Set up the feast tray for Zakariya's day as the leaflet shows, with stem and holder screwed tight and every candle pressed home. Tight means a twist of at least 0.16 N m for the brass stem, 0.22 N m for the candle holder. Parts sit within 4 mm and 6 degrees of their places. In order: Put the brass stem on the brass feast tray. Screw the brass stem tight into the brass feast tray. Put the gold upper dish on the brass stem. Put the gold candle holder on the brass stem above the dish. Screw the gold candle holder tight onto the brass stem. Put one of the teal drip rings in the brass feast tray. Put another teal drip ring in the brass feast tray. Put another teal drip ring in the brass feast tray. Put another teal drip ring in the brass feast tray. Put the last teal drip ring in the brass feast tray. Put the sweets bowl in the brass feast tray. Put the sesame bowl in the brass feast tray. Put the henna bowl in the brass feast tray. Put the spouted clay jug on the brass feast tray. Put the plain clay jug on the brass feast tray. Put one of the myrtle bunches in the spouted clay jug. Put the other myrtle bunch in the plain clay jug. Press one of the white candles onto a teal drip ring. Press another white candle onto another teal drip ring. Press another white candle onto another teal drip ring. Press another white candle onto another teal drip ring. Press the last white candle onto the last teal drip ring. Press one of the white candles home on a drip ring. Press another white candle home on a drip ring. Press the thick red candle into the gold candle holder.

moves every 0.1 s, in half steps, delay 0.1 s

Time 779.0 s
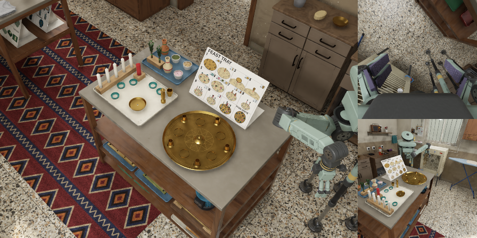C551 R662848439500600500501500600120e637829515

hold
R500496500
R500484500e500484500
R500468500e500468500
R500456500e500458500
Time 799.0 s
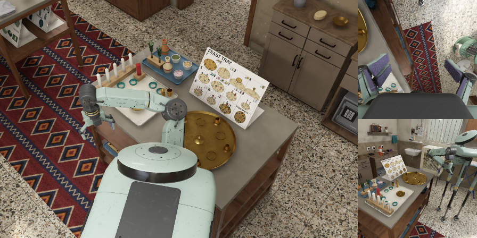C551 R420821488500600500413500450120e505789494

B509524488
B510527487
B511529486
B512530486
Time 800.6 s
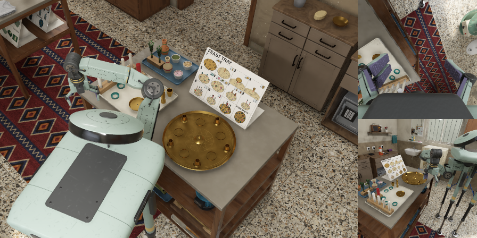C551 R395821537500600500405500468120e480789525

B518546478
B518546477
B517546478
B517545478
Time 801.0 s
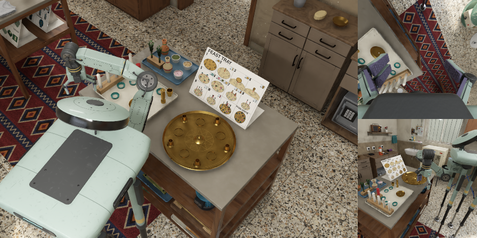C551 R390821555500600500403500475120e473789537

B518546477
B518546477
B517544479
B517544479
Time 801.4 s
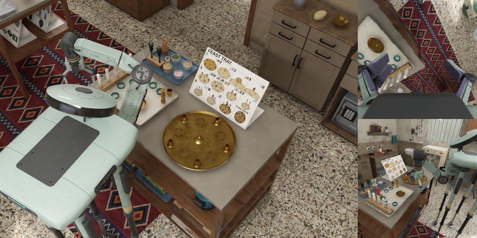C551 R385821572500600500402500481120e467789549

B517544479
B516543479
B515540480
B515540481
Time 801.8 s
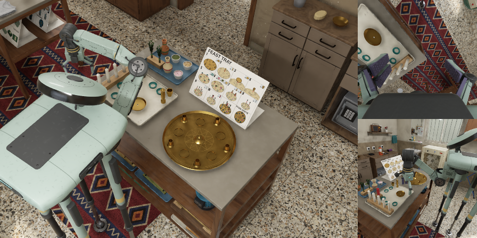C551 R382821589500600500401500487120e462789560

B515539482
B515537482
B514535483
B512533484
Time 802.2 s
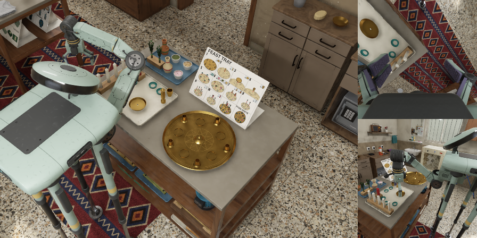C551 R380821604500600500400500493120e458789571

B511532484
B511530485
B511528486
B510526488
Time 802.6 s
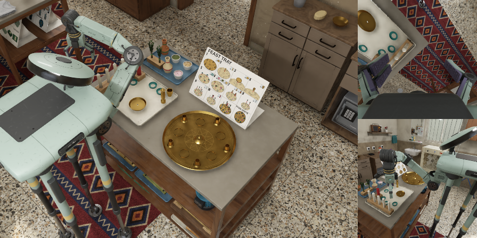C551 R379821617500600500400500498120e456789580

B509524489
B508522490
B507519491
B506517492
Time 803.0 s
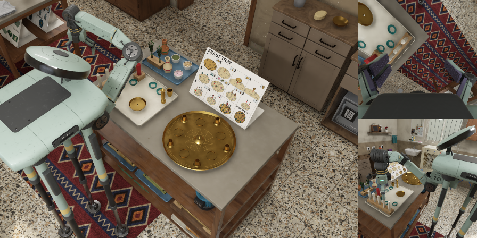C551 R378821626500600500400500501120e454789587

B505514493
B505511494
B504509495
B502506497
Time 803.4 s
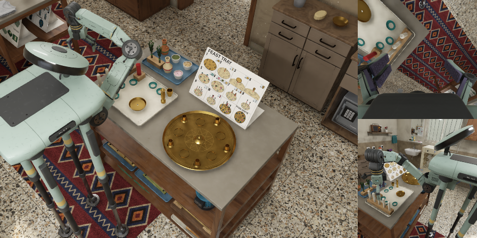C551 R378821632500600500400500503120e453789591

B501504498
hold
hold
hold
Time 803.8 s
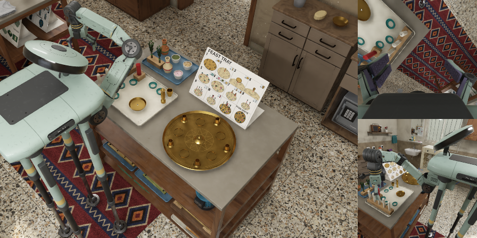C551 R378821634500600500400500504120e453789592

hold
R508506497500498500460
R521510494500494500460
R547512486500486500460
